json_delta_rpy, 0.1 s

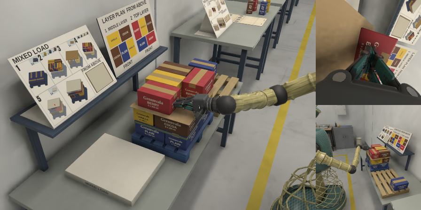R 740 420 290, 94 23 -26, 25 6 97, 0. Base. Camera 65 1311 1040, 55 -61 -56, -74 -67 0

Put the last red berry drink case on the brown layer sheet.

{"arm": {"position": {"x": 7.0, "y": 1.6, "z": 0.0}}}
